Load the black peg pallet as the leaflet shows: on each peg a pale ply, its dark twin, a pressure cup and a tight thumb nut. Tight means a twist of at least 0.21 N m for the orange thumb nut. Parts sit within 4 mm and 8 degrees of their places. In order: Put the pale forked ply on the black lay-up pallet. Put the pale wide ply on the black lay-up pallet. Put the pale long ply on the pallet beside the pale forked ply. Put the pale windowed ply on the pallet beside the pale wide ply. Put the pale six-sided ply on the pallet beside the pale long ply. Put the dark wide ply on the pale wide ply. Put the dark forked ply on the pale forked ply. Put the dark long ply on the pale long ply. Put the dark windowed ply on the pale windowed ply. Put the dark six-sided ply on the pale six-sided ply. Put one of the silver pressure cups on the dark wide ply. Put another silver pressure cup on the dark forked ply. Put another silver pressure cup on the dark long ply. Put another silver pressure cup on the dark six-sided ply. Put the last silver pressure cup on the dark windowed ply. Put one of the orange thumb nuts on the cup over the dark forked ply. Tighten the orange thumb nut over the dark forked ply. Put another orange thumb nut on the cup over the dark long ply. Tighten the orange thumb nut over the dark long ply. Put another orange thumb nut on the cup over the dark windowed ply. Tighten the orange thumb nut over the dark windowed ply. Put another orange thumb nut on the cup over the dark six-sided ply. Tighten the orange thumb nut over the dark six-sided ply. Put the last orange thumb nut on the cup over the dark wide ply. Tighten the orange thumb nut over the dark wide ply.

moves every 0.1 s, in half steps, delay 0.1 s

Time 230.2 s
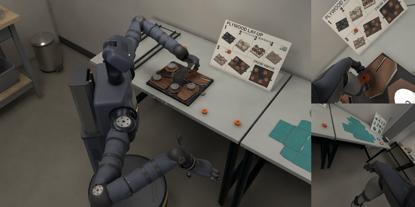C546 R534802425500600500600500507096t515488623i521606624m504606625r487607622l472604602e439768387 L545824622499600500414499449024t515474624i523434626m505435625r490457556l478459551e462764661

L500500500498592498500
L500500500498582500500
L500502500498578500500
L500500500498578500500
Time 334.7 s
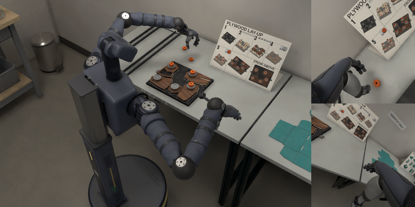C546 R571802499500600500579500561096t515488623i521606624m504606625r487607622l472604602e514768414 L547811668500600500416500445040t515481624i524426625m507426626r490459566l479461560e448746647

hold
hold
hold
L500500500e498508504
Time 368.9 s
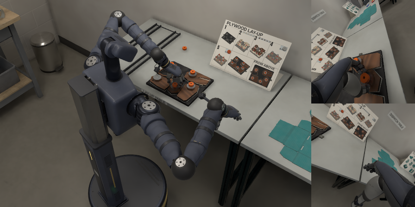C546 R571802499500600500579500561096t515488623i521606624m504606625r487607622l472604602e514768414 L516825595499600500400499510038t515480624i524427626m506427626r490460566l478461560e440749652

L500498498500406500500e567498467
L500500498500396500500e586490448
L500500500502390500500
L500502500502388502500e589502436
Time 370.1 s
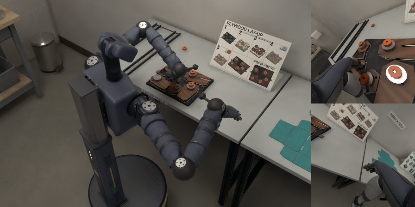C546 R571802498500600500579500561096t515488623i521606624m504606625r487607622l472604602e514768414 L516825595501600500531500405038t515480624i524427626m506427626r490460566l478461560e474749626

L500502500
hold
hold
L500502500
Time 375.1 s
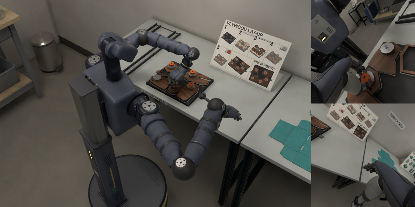C546 R571802499500600500579500561096t515488623i521606624m504606625r487607622l472604602e514768414 L516825594501600499593500536023t519473624i524434625m506438624r490457556l478459551e472767633

L496498504502538500500t490472489i498517495m500508497e513486483
L498498504502526502500
hold
hold
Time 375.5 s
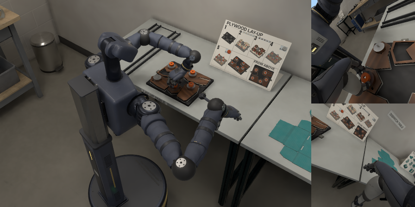C546 R571802499500600500579500561096t515488623i521606624m504606625r487607622l472604602e514768414 L516825594500600499599500515023t519473624i524434626m505438625r490457556l478459551e474766631

Lt492473490i498517495
Lt500488497i499508498m501503499
Lt508502501i500499500m500499500
Lt508503501i500498500m500498500
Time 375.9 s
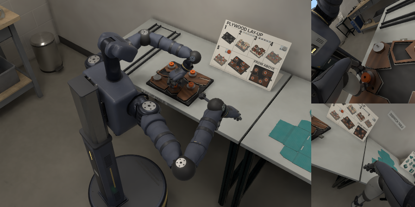C546 R571802499500600500579500561096t515488623i521606624m504606625r487607622l472604602e514768414 L516825594500600499599500514022t511473624i524433626m505439625r490457556l478459551e474766630

L498494508502498498500t506503500i500497500m499496500
L498470510500494498500t504503500i500496500m500496500e492478506
L501450516500486500500t501507500i500492500m500489500r500502502l500501501e490456504
L508460540500460500500t498506500i500495500m501490500r500501504l500501503e479460517
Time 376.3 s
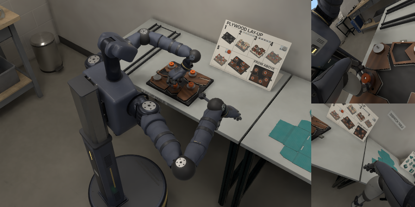C546 R571802499500600500579500561096t515488623i521606624m504606625r487607622l472604602e514768414 L516821595501600499598500517031t518477624i524429626m505433625r490457556l478459551e473761631

L515482565500434500500m501493500r500503504l501502506e467486533
L519496579500422500500t498501500r500501506e460506542
L520500583500418500500r500500504e460510542
L517500581500418500500r500500504l500500503e456514542
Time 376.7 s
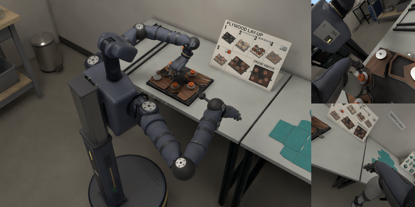C546 R571802499500600500579500561096t515488623i521606624m504606625r487607622l472604602e514768414 L519817610500600500578500563043t516482624i524425626m506424625r490460562l479461557e465760639

L517498579500418500500t499499500l500500502
L517500579500418500500r500500502l500500502
L517500581500418500500
L517500581500418498500r500500501e453498532
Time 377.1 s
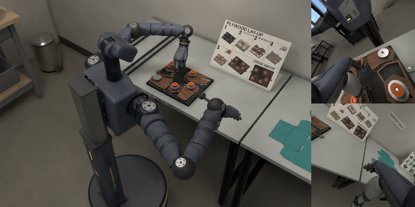C546 R571802499500600500579500561096t515488623i521606624m504606625r487607622l472604602e514768414 L523817627500600500525500597042t515482624i524425626m506424625r490460565l478461559e455763647

L519500581502420498500
L519498579502420500500
L517500579500418500500e453494522
L517500581500418498500
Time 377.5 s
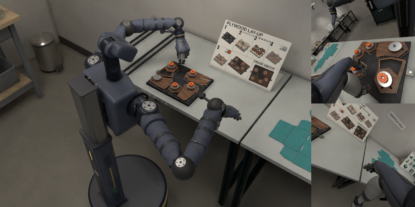C546 R571802499500600500579500561096t515488623i521606624m504606625r487607622l472604602e514768414 L527817646499600500463500593042t515482624i524425626m506424625r490460566l478461560e445762653

L519498581502420498500
L519500579502420500500
L519500577502418500500e472480507
L519500579502418498500e480472503
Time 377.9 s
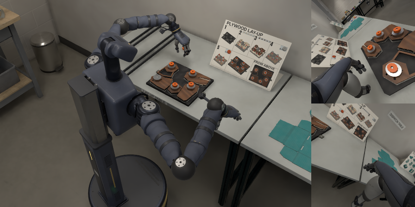C546 R571802499500600500579500561096t515488623i521606624m504606625r487607622l472604602e514768414 L531817664499600500415499553042t515482624i524425626m506424625r490460566l478461560e438760655

L517498579502418498500e490470498
L519500579502418500500e506468490
L521500579502420500500e523476487
L521498579502420500500e529492487
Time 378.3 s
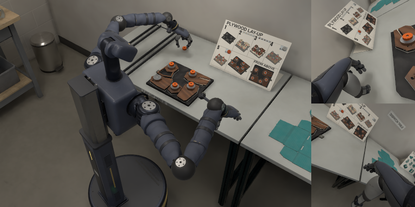C546 R571802499500600500579500561096t515488623i521606624m504606625r487607622l472604602e514768414 L535817682500600499400500493042t515482624i524425626m506424625r490460566l478461560e439755654

L519504575502420502500e537506484
L517524561502434502500e541522484
L514544545504452500500e540534488
L507552526504472502500e528536493
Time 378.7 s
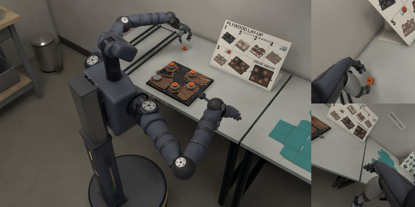C546 R571802499500600500579500561096t515488623i521606624m504606625r487607622l472604602e514768414 L538820697500600499418499442042t515482624i524425626m506424625r490460566l478461560e447759651

L502546508e516528497
L502526498e506512498
L500508498
hold
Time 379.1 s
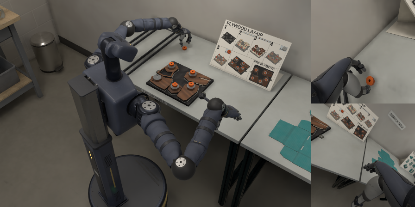C546 R571802499500600500579500561096t515488623i521606624m504606625r487607622l472604602e514767414 L539828699499600500423500436042t515482624i524425626m506424625r490460566l478461560e449763651

L500502498500500500500
hold
hold
L500498500
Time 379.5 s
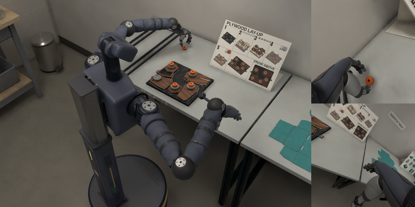C546 R571802499500600500579500561096t515488623i521606624m504606625r487607622l472604602e514767414 L539828699499600500423500436042t515482624i524425626m506424625r490460566l478461560e449763651

hold
L500498500
L500496502
hold
hold
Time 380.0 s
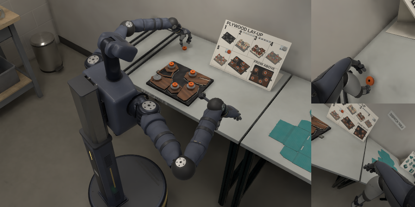C546 R571802499500600500579500561096t515488623i521606624m504606625r487607622l472604602e514767414 L539828699499600500423500436042t515482624i524425626m506424625r490460566l478461560e449763651

hold
L498518500
L496536500
L496538502
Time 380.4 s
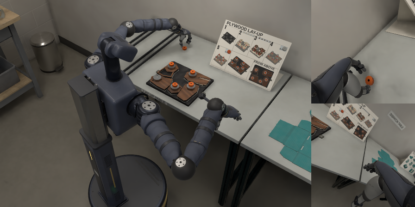C546 R571802499500600500579500561096t515488623i521606624m504606625r487607622l472604602e514767414 L539831699499600500423500436042t515482624i524425626m506424625r490460566l478461560e449765651

L498530502
L500520500
L500514498
hold
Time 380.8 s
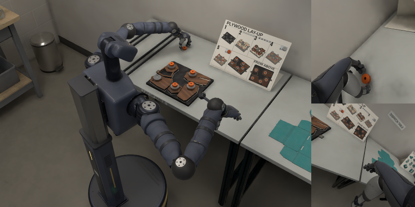C546 R571802499500600500579500561096t515488623i521606624m504606625r487607622l472604602e514767414 L539836700499600500423500436042t515482624i524425626m506424625r490460566l478461560e450768651

hold
hold
L500500498500502498500
L500500496
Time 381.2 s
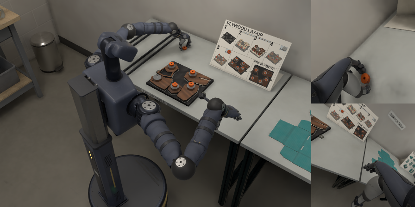C546 R571802499500600500579500561096t515488623i521606624m504606625r487607622l472604602e514767414 L539837699500600500423500436042t515482624i524425626m506424625r490460566l478461560e449768651

hold
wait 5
L500502500
hold
hold
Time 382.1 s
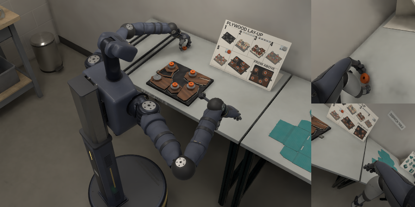C546 R571802499500600500579500561096t515488623i521606624m504606625r487607622l472604602e514767414 L539837699500600500423500437042t515482624i524425626m506424625r490460566l478461560e449768651

hold
Lt500495500i500507499m500504500
hold
Li500506500m500504500
Lt500496500i500504500m500504500
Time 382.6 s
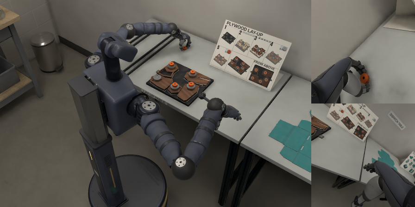C546 R571802499500600500579500561096t515488623i521606624m504606625r487607622l472604602e514767414 L539837699500600500423500437033t515477624i524431625m506428625r490460566l478461560e449768651

Lt500496500i500504500m500504500
Lt500496500i500505500m500504500
Lt500501500i499500500m500504500
Lm500504500
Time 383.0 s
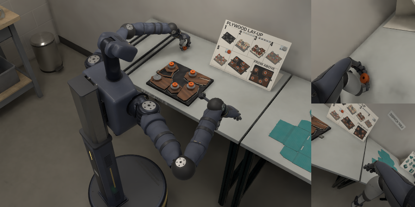C546 R571802499500600500579500561096t515488623i521606624m504606625r487607622l472604602e514767414 L539837699500600500423500437028t515476625i524434626m506433625r490460566l478461560e449768651

Lm500505500
Lt500493499i500504500m500501500
Lt501487498i500507499m500502499r500500497l501499498
Lt500489498i500505499m500501499
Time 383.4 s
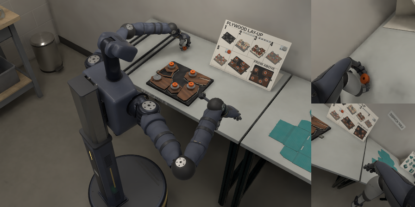C546 R571802499500600500579500561096t515488623i521606624m504606625r487607622l472604602e514767414 L539837699500600500423500437027t515476625i523434626m506435626r490460566l478461559e449768651

L498484500t501490498i499505498m500503498r500500497l501500497
L500456500500498500500t501488497i499507498m500505498r500500497l500500498
L498426496500496500500r500500497l500500498e492454500
L491404488500494500500r500500497l500500498e484436501
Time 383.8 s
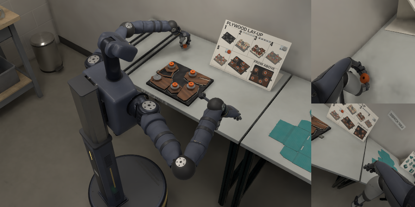C546 R571802499500600500579500561096t515488623i521606624m504606625r487607622l472604602e514768414 L539828699500600500424500436025t515474624i524434626m506434625r490460561l479460556e448762651

L479410467498486502500r500500497l501499498e464432504
L461438438498472502500t501488497i499508498l500499498e444444510
L446464414500460500500t501487497m500506498r500499498l500499498e438450511
L440484400500454500500t502485496i499509497r500499498l500500498e448466508
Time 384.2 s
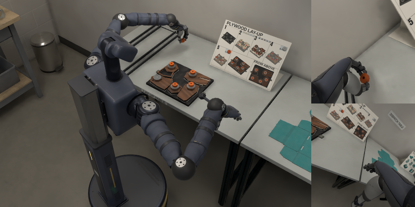C546 R571802499500600500579500561096t515488623i521606624m504606625r487607622l472604602e514768414 L532814689500600500435500424025t515474624i524434626m506434625r490460559l479459553e440752652

L437496393500450502500t502483495i498510497m500507497l500499498
L435500391500450502500r499499499
L435502391498450502500
L435502393498450502500t501484496r500499499e511470486
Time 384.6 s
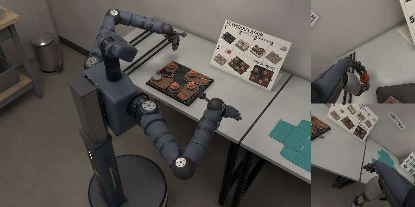C546 R571802499500600500579500561096t515488623i521606624m504606625r487607622l472604602e514768414 L517813662501600500471501404024t515474624i524435625m506435625r490458557l478458551e432743652

L435502393498450502500e523470479
L435502391498448502500e531474477
L435502389498448502500e537480476
L435502391498450504500e543472468
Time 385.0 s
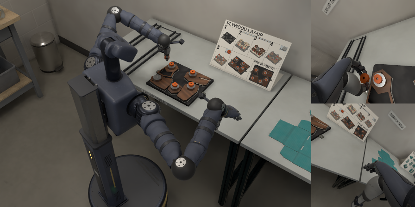C546 R571802499500600500579500561096t515488623i521606624m504606625r487607622l472604602e514768414 L503813639502600501510500400025t515474624i524435625m506435625r490458556l478458551e437737648

L437506395498452504500e549474464
L442512404498456502500e547488470
L457524426498466502500e541502480
L476538461498482502500
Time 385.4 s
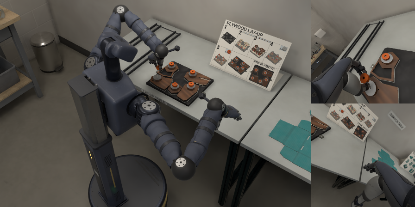C546 R571802499500600500579500561096t515488623i521606624m504606625r487607622l472604602e514767414 L491815619501600501540500408025t515474624i524435625m506435625r490458556l478458551e447733641

L491536486
L498520496498498502500t501486497i499508498m500505499r499499500
Lt501489497i499507498m500504499
hold
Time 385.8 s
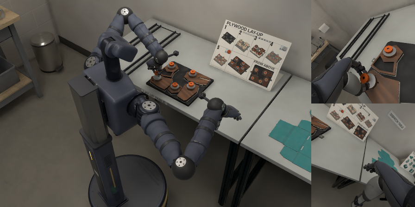C546 R571802499500600500579500561096t515488623i521606624m504606625r487607622l472604602e514768414 L490820617500600501543500410025t515474624i524434625m506434625r490457556l478458551e450736641

hold
hold
L502506500
L502512500
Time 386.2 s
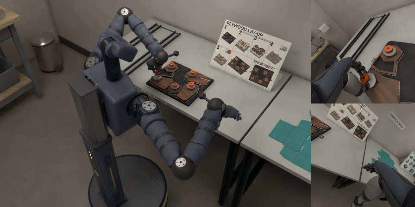C546 R571802499500600500579500561096t515488623i521606624m504606625r487607622l472604602e514768414 L490820617500600500543500410025t515474624i524435625m506435625r490457556l478458551e450736641

L500514500
L500514500
L500512500
L500512500
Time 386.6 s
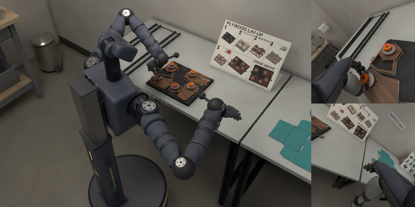C546 R571802499500600500579500561096t515488623i521606624m504606625r487607622l472604602e514768414 L490824617500600500543500410025t515474624i524434625m506434625r489457556l478458551e451738641

hold
L500502500t501488497i499508498m500505498
Lt501489498
Lm500504498
L500500500500504500500
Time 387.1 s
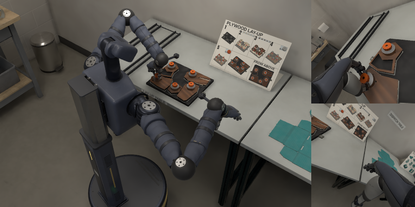C546 R571802499500600500579500561096t515488623i521606624m504606625r487607622l472604602e514768414 L490825617500600500543500410025t515474624i524435625m506435625r490457556l478458551e452739641

L500500500500522500500
L500500500500546500500
L500500500500576500500e465486514
L500500500500598500500
